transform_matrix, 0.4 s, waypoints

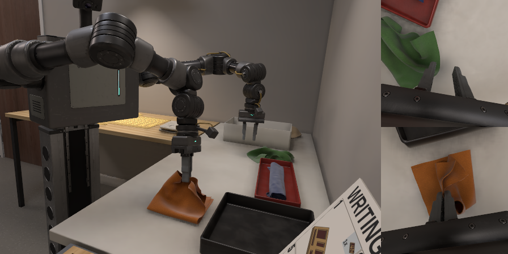R 525 39 857, 18 -17 -97, 28 -94 22, 3. L 463 536 881, 0 0 -100, -84 -54 0, 34. Base. Camera 966 -488 1161, -62 75 -22, 76 65 5
right matrix: 0.943 0.279 0.180 0.525 0.309 -0.936 -0.169 0.039 0.122 0.215 -0.969 0.857; gripper: 0.003
left matrix: 0.544 -0.839 -0.002 0.463 -0.839 -0.544 0.000 0.536 -0.001 0.002 -1.000 0.881; gripper: 0.034
base: 0.000 0.000 0.000

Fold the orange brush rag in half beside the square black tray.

right matrix: 0.940 0.273 0.203 0.522 0.310 -0.934 -0.178 0.048 0.141 0.230 -0.963 0.847; gripper: 0.000
